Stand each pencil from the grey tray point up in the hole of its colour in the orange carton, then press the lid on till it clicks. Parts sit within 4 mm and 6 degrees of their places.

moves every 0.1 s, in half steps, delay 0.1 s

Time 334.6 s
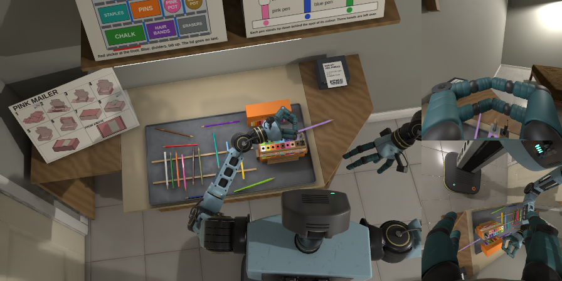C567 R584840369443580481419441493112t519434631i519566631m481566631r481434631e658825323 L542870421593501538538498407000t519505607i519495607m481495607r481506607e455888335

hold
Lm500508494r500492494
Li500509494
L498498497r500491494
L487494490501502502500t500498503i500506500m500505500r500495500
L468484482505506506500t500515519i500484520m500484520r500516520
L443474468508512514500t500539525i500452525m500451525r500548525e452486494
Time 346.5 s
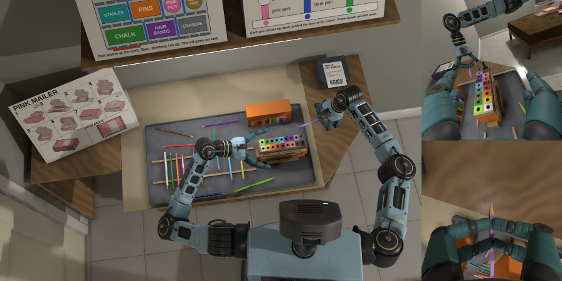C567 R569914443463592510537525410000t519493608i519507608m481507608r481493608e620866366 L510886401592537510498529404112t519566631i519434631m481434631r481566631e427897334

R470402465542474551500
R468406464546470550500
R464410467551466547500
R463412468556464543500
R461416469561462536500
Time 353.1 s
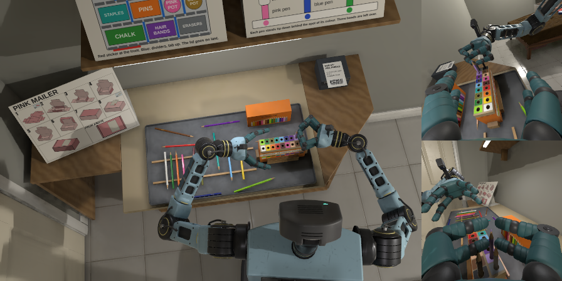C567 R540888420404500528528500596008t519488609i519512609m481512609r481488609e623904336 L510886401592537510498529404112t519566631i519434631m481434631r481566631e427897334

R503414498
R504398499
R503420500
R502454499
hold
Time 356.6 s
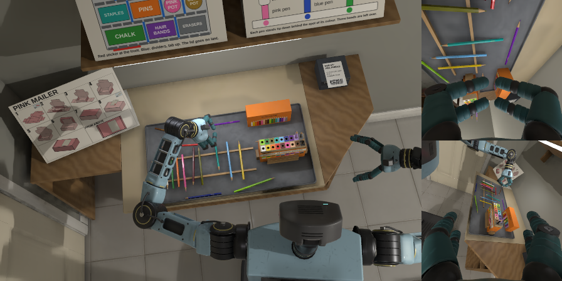C567 R583854378413545521496451587112t519434631i519566631m481566631r481434631e654879313 L460896425544586526470488594008t519512609i519488609m481488609r481512609e413868340

L450536523452404497500
L453536524454402495500
L454536523456402496500
L456536521458402497500
L456536521462400499500
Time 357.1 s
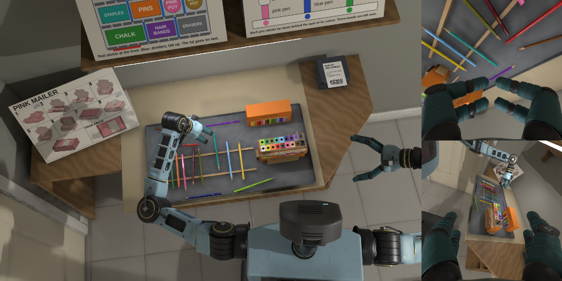C567 R583854378413545521496451587112t519434631i519566631m481566631r481434631e654879313 L450904430531593521417516553008t519512609i519488609m481488609r481512609e416870345

L454534523463400501500
L454536523466398501500
L456536521467398503500
L457538520471396505500
L460540520472396506500
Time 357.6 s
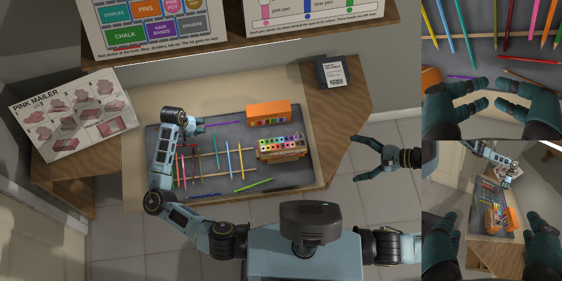C567 R583854378413545521496451587112t519434631i519566631m481566631r481434631e654879313 L440911434518597514404520480008t519512609i519488609m481488609r481512609e421872352

L462540519475396507500
L463542518476396508500
L467542516477396510500
L473542514481402512500
L479542511484412512500
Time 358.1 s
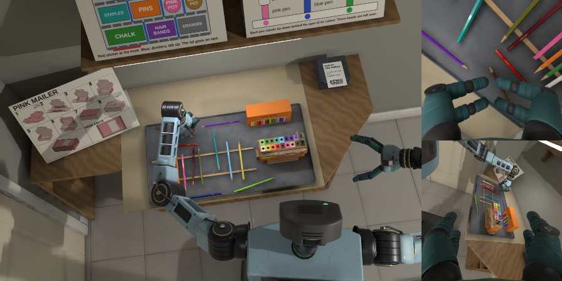C567 R583854378413545521496451587112t519434631i519566631m481566631r481434631e654879313 L432920438506600504442507419008t519512609i519488609m481488609r481512609e428873359

L485542509490434510500
L488542507493456508500
L491532502498476504500
hold
L499506498501496502500
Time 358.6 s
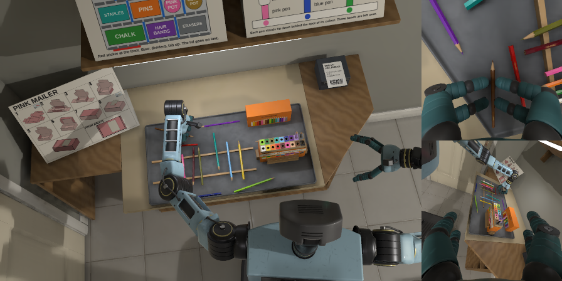C567 R583854378413545521496451587112t519434631i519566631m481566631r481434631e654879313 L430928439501600500471500404008t519512609i519488609m481488609r481512609e432874363

hold
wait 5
L502498499
hold
hold
L499512496
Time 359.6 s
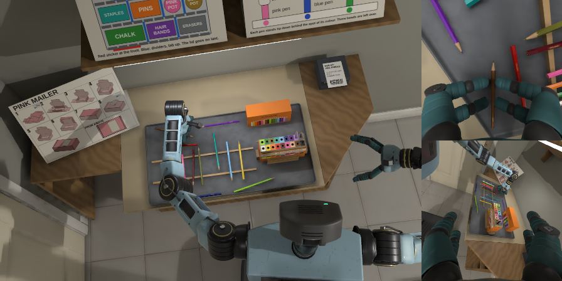C567 R583854378413545521496451587112t519434631i519566631m481566631r481434631e654879313 L430928439500600500472500404008t519512609i519488609m481488609r481512609e432874363

L498524497
L498532497
L498530497
L500524497
L500516497
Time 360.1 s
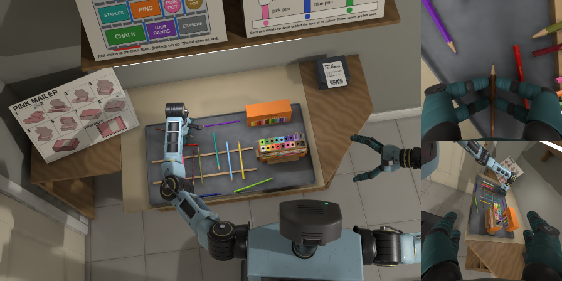C567 R583854378413545521496451587112t519434631i519566631m481566631r481434631e654879313 L430933439500600500471500404008t519512609i519488609m481488609r481512609e433876363

hold
hold
hold
Lt500495500i500505500m500505500r500495500
hold
Lt500495500i500505500m500505500r500495500
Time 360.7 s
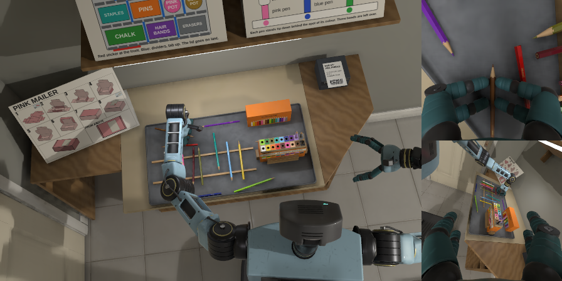C567 R583854378413545521496451587112t519434631i519566631m481566631r481434631e654879313 L430934439500600500471500404004t519510609i519490609m481490609r481510609e433876363

Lt500500499i500501500m500501500r500499500
Lt500498498i500504497m500504497r500496497
Li500504496m500504496r500496496
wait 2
Li500502498m500502498r500497498
Li500502499m500502499r500498499
L499496498
L499492498
L499486498
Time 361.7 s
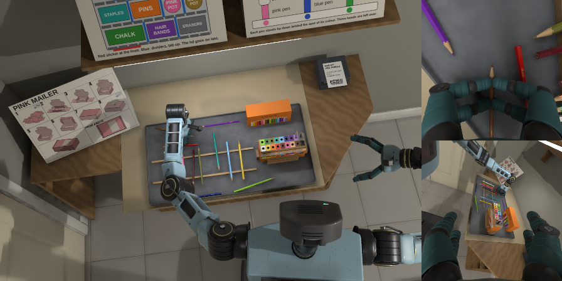C567 R583854378413545521496451587112t519434631i519566631m481566631r481434631e654879313 L430934439500600500472500404000t519507608i519493608m481493608r481507608e433876363

L502474499r500497499
L502464499t500498499i500503498m500503498r500497498
L500468497500498500500i500504498m500504498r500496498
L499480498t500497498i500505497m500504497r500496497
Lm500505497r500495497
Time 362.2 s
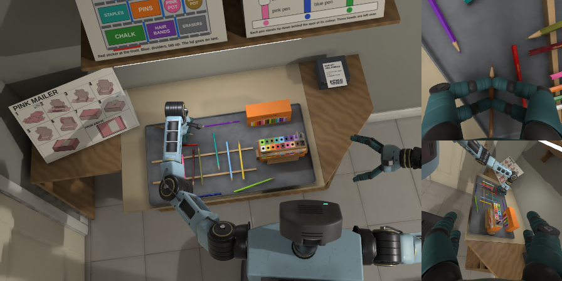C567 R583854378413545521496451587112t519434631i519566631m481566631r481434631e654879313 L430929439500600500472500404000t519507608i519493608m481493608r481507608e432875363

Lt500497497i500506496m500506496r500494496
Lt500496497
Li500507495m500507495r500493495
L503490498502510499500t500496496r500493494
L508474497504524499500t500495496i500508494m500508494r500492494
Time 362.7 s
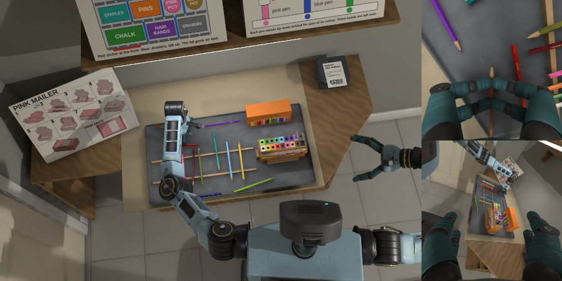C567 R583854378413545521496451587112t519434631i519566631m481566631r481434631e654879313 L430928439500600500471500404000t519507608i519493608m481493608r481507608e432874363

L515458493510544497500r500492493
L524448492514564495500e476500478
L531444488515578493500
L539444488518586494500
L545446486522590496500
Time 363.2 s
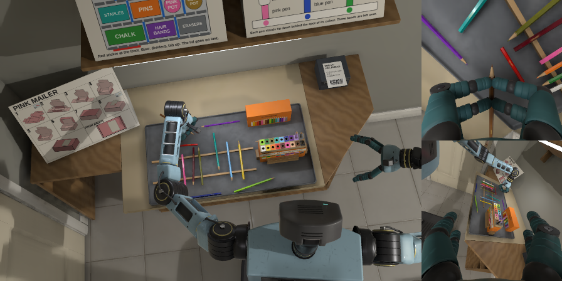C567 R583854378413545521496451587112t519434631i519566631m481566631r481434631e654879313 L434919438505600508434509426000t519507608i519493608m481493608r481507608e427874358

L549444485523592497500
L552446483523592497500
L558446483526592498500
L562448482527592499500
L564450481528590501500
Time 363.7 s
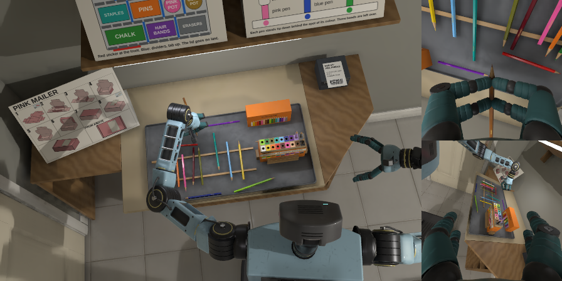C567 R583854378413545521496451587112t519434631i519566631m481566631r481434631e654879313 L446908436515597520403518483000t519507608i519493608m481493608r481507608e421872352

L564452481531590501500
L565452483531588501500
L567452482534588502500
L569454482535586503500
L570454479539584505500
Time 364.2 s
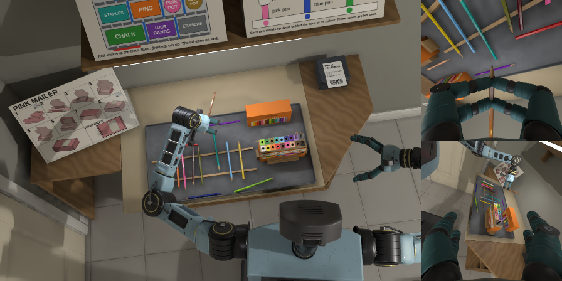C567 R583854378413545521496451587112t519434631i519566631m481566631r481434631e654879313 L460898433528592528413512547000t519507608i519493608m481493608r481507608e419871349

L570456479542584505500
L570458479544582504500
L568458480545582506500
L569458482548580506500
L571458484550578507500
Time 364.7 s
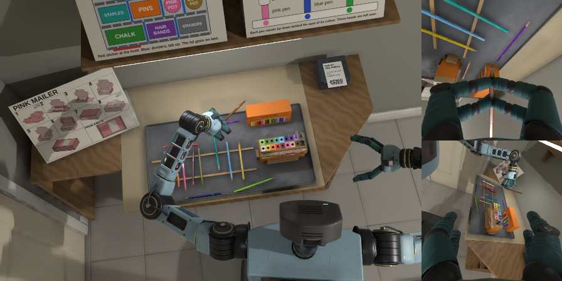C567 R583854378413545521496451587112t519434631i519566631m481566631r481434631e654879313 L474889430542584535454487588000t519507608i519493608m481493608r481507608e418870347

L572462482553576507500
L573462480555574509500
L574464478557572509500
L574462478560570509500
L574462478562568508500
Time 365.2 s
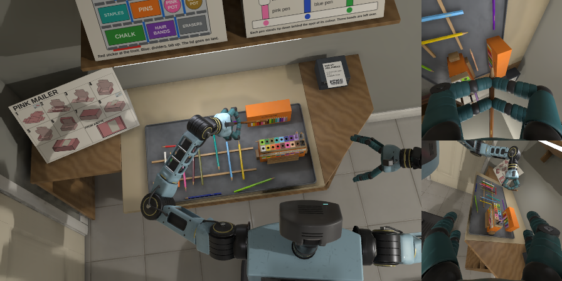C567 R583854378413545521496451587112t519434631i519566631m481566631r481434631e654879313 L490881426556573539504450587000t519507608i519493608m481493608r481507608e418872348

L574462478565566508500
L573466480567564509500
L573468480570562509500
L574470481570558509500
L574472481573556510500
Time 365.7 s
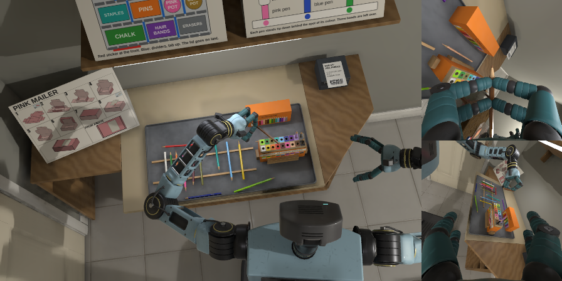C567 R583854378413545521496451587112t519434631i519566631m481566631r481434631e654879313 L506874423570558542540420544000t519507608i519493608m481493608r481507608e421876349

L574474481575552508500
L571474481577550509500
L568474480579546507500
L568474480582544508500
L567476482585540508500
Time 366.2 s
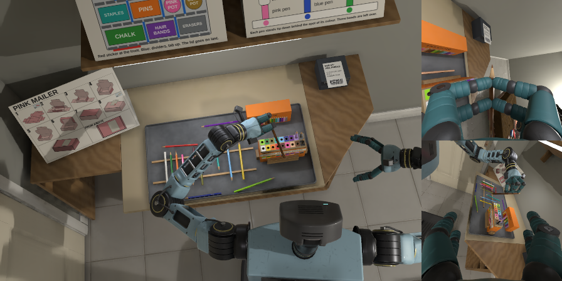C567 R583854378413545521496451587112t519434631i519566631m481566631r481434631e654879313 L521868419581541542551416482000t519507608i519493608m481493608r481507608e425881351

L568480483586536507500
L565484483588532506500
L565490483588530506500
L561494484588526506500
L556498485590522506500
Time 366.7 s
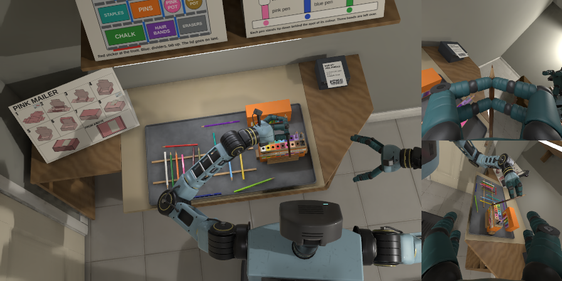C567 R583854378413545521496451587112t519434631i519566631m481566631r481434631e654879313 L535865416589520540545449427000t519507608i519493608m481493608r481507608e430887352

L549502488586516504500
L540506490581512503500
L531512491565508503500
L522518493547506502500
L515518493528502501500
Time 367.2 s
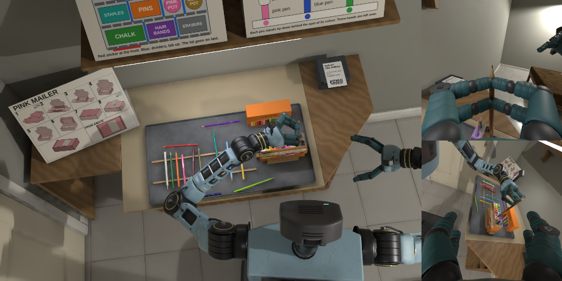C567 R583854378413545521496451587112t519434631i519566631m481566631r481434631e654879313 L543867414593502538538494408000t519507608i519493608m481493608r481507608e434891352

L506514495
L502506496507500500500
hold
hold
hold
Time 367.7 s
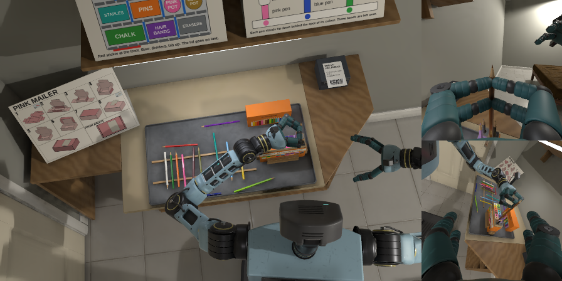C567 R583854378413544521496451587112t519434631i519566631m481566631r481434631e654879313 L544868414593500538538501407000t519507608i519494608m481493608r481507608e434892351

L499504496
L500508493
L500512493
L499510496
hold
hold
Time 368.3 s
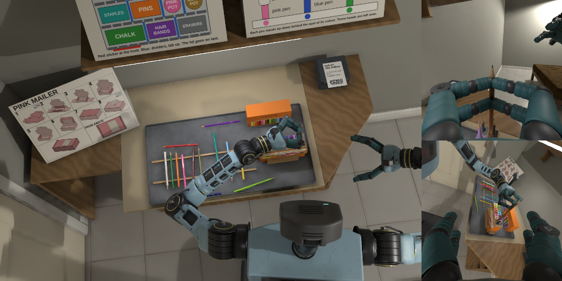C567 R583854378413544521496451587112t519434631i519566631m481566631r481434631e654879313 L544870413593500538538501407000t519507608i519494608m481493608r481507608e434893350

hold
hold
L499500496
hold
L498506497
L496512495
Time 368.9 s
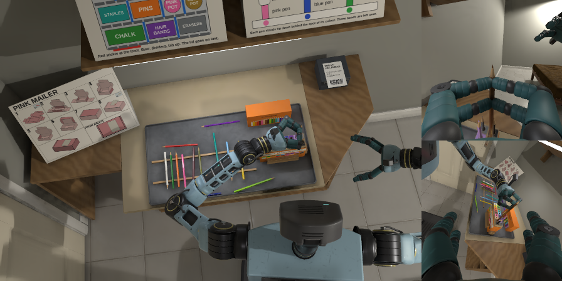C567 R583854378413544521496451587112t519434631i519566631m481566631r481434631e654879313 L544871413593500538538501407000t519507608i519494608m481494608r481507608e434893350

L496518495
L498522497
L499530498498500501500
L500538500
L500552500
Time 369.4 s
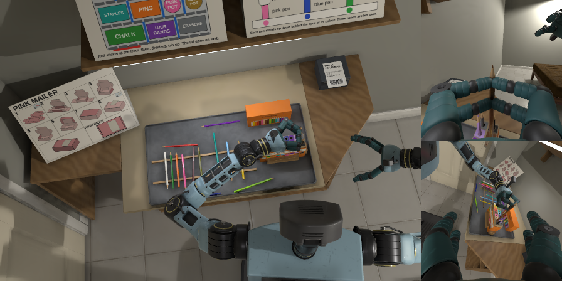C567 R583854378413544521496451587112t519434631i519566631m481566631r481434631e654879313 L544875413593500538538500407000t519507608i519494607m481494608r481507608e434894348

L498564501498500501500
L498572501
L497570500498500501500
L499550498
hold
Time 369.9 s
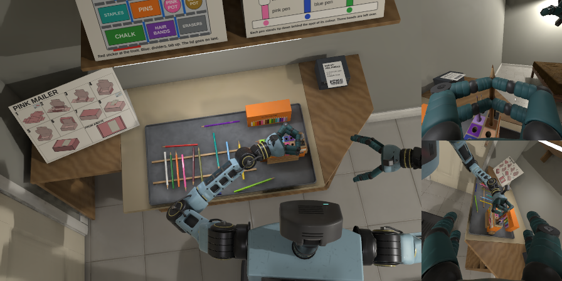C567 R583854378413545521496451587112t519434631i519566631m481566631r481434631e654879313 L544888414593501537537500407000t519507608i519494608m481494608r481507608e436899343

hold
hold
hold
hold
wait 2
L497498500
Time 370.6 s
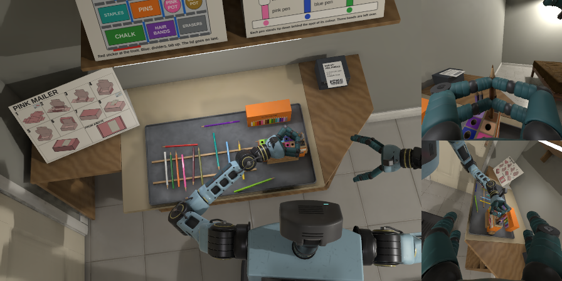C567 R583854378413544521496451587112t519434631i519566631m481566631r481434631e654879313 L544891414593501538538500407000t519507608i519494608m481493608r481507608e436900343

hold
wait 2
Lt500496498i500506496m500506496r500494496
Lt500499499i500502498m500502498r500498498
Lt500501500i500499500m500499500r500501500
Lt500503500i500497500m500497500r500503500
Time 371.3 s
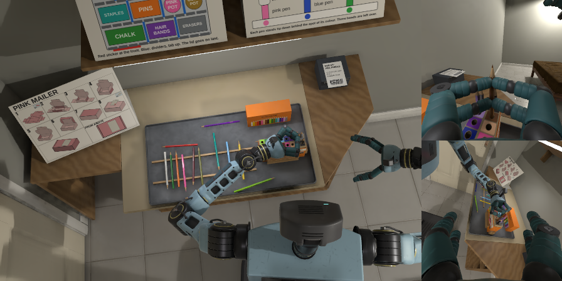C567 R583854378413544521496451587112t519434631i519566631m481566631r481434631e654879313 L544891414593501538538500407000t519508608i519493608m481493608r481507608e436900343

Lt500503500i500497500m500497500r500503500
Lt500503500i500496500m500496500r500503500
Lt500502501i500497501
Lm500498501r500502501
hold
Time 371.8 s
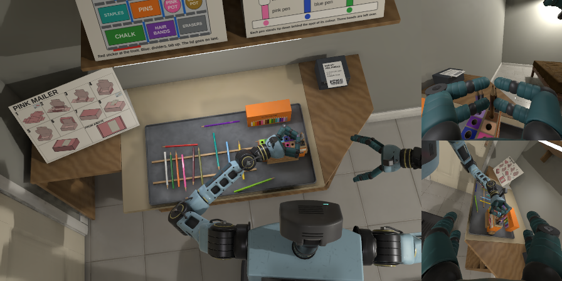C567 R583854378413544521496451587112t519434631i519566631m481566631r481434631e654879313 L544891414593502538538500407006t519511609i519489609m481489608r481511608e436900343

L495498496
L491494495
L472480494490500503500
L451466492476500505500
L426462499457498510500
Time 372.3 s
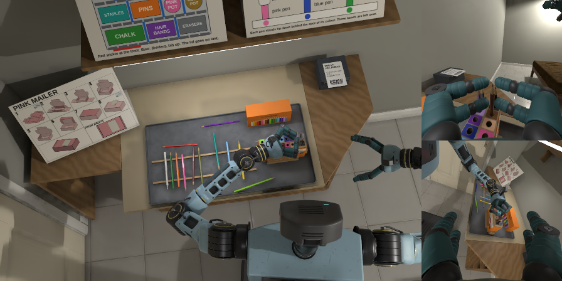C567 R583854378413544521496451587112t519434631i519566631m481566631r481434631e654879313 L540888413593505537538495407007t519512609i519489609m481488609r481512609e432896343

L409472507441494515500
L401486518428488518500
L398500528422482520500
L396510535422474520500
L396520539422468520500
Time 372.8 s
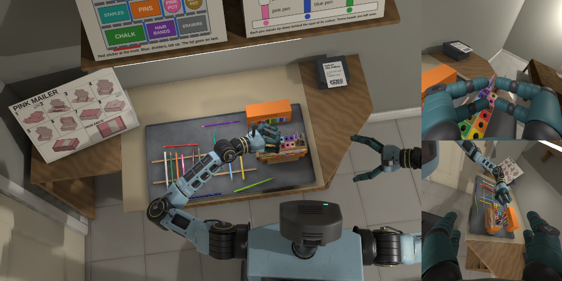C567 R583854378413544521496451587112t519434631i519566631m481566631r481434631e654879313 L521886417587533536548459423007t519512609i519489609m481488609r481512609e419879344

L398526541423462519500
L402530543426458519500
L407532544429452519500
L410534544432448520500
L415536543433442518500
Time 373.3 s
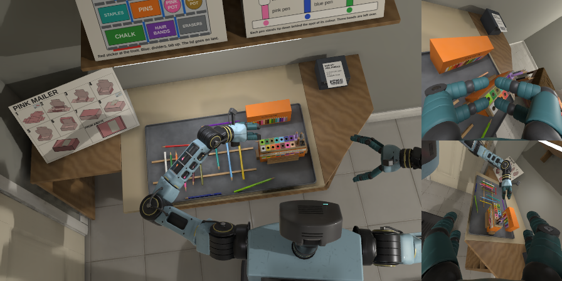C567 R583854378413545521496451587112t519434631i519566631m481566631r481434631e654879313 L501893426571562535571436469007t519512609i519489609m481488609r481512609e417872346

L415538543436438519500
L419542542438434518500
L422544540441432518500
L423544541443428518500
L426544542447426520500
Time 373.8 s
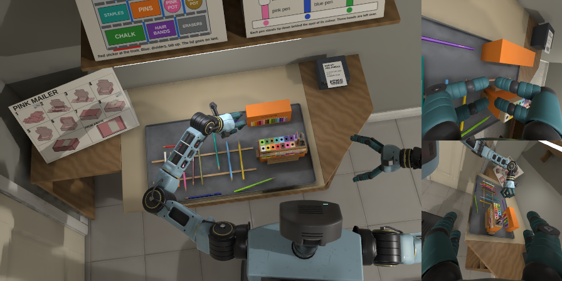C567 R583854378413545521496451587112t519434631i519566631m481566631r481434631e654879313 L483902435548583529577445532007t519512609i519488609m481488609r481512609e421870352

L428544540450422521500
L430546541455420520500
L434548538457418520500
L438550538459416522500
L441550535461414522500
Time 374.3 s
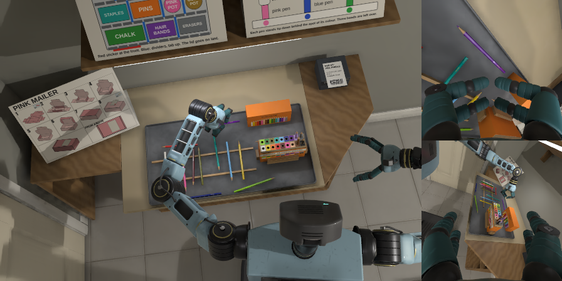C567 R583854378413545521496451587112t519434631i519566631m481566631r481434631e654879313 L468912443523596518548473583007t519512609i519489609m481488609r481512609e429869362

L446554531464414522500
L454554525468418524500
L465552520474426522500
L478550514482444519500
L486548508490464513500
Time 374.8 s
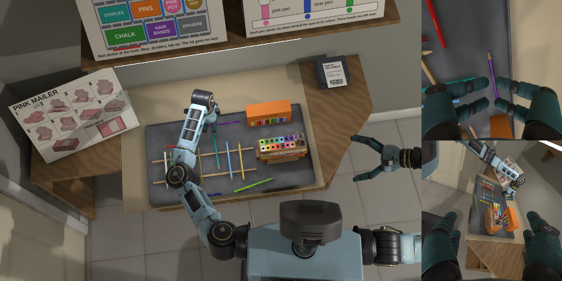C567 R583854378413545521496451587112t519434631i519566631m481566631r481434631e654879313 L458923448503600502498498600007t519512609i519489609m481488609r481512609e441868372

L494536505495482506500
L497522500498492504500
L499508498
hold
hold
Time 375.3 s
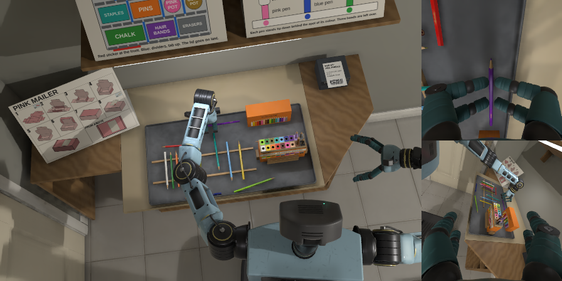C567 R583854378413545521496451587112t519434631i519566631m481566631r481434631e654879313 L457928449500600500490500599007t519512609i519489609m481488609r481512609e445869373

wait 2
L496512495
L495524494
L492530493
L496526495
L498520497
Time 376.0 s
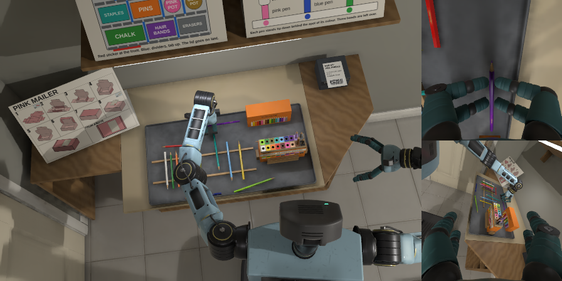C567 R583854378413545521496451587112t519434631i519566631m481566631r481434631e654879313 L457932449500600499490501599007t519512609i519489609m481488609r481512609e445871373

L499516496
hold
hold
hold
hold
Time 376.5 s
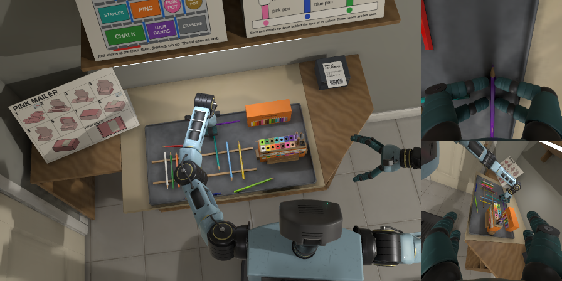C567 R583854378413545521496451587112t519434631i519566631m481566631r481434631e654879313 L456934448500600500490500599007t519512609i519489609m481488609r481512609e445872373

Lt500495500i500505500m500505500r500495500
hold
Lt500495500i500505500m500505500r500495500
Lt500500499i500501499m500501499r500499499
Lt500498498i500504497m500504497r500496497
Li500504496m500504496
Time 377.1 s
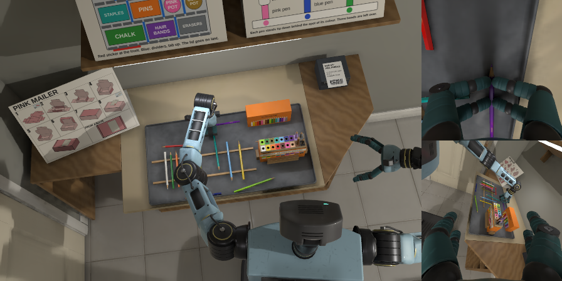C567 R583854378413545521496451587112t519434631i519566631m481566631r481434631e654879313 L456934448500600500490500599000t519508608i519492609m481492609r481508609e445871373

hold
Li500503498m500502498
L499498498r500498498
Lm500502499
L500496500
L500492497r500497498
L500486497i500504498m500503498
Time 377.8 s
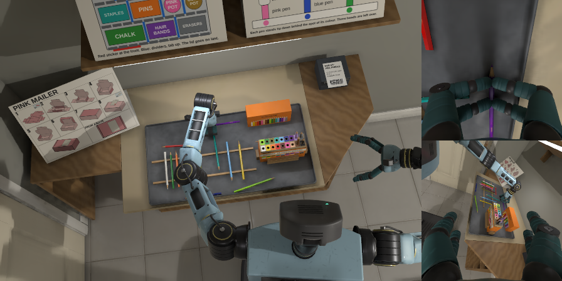C567 R583854378413545521496451587112t519434631i519566631m481566631r481434631e654879313 L457934449500600500490500599000t519507608i519493608m481493608r481507608e445871373

L499472496t500498498i500504497m500504497r500496497
L500464497t500497498i500505497m500505497
L499468498t500497497i500505496r500495496
Lt500496497i500506496m500506496r500494496
Li500506495
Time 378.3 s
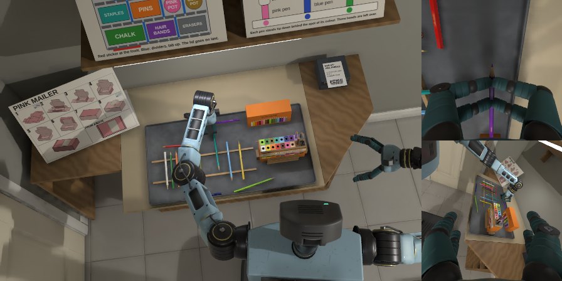C567 R583854378413545521496451587112t519434631i519566631m481566631r481434631e654879313 L456929448500600500490500599000t519507608i519493608m481493608r481507608e444870373

Li500507495m500507495r500493495
Lt500495496i500507494
Li500508494m500508494r500492494
L502488496503506498500
L505468494508518494500
L514450489513536487500
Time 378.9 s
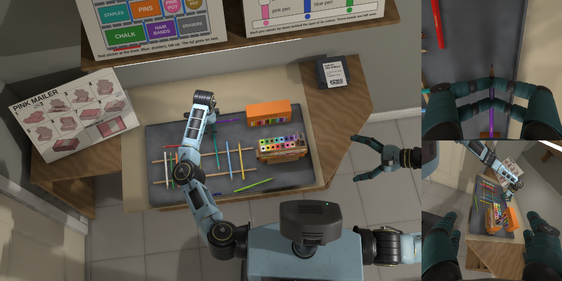C567 R583854378413545521496451587112t519434631i519566631m481566631r481434631e654879313 L457928448500600500492500600000t519507608i519493608m481493608r481507608e442869372

L525438486519554483500
L538434484524566479500
L547434479529572478500
L555434476533574480500
L559434475535576480500
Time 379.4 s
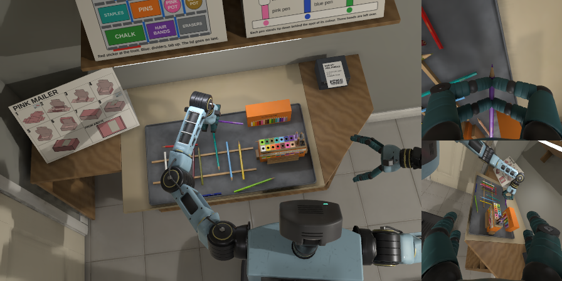C567 R583854378413544521496451587112t519434631i519566631m481566631r481434631e654879313 L464915446515598513530483594000t519507608i519493608m481493608r481507608e432868365

L565436473538574481500
L569440472540574480500
L574440471543572480500
L577440469545570480500
L580440466549568482500
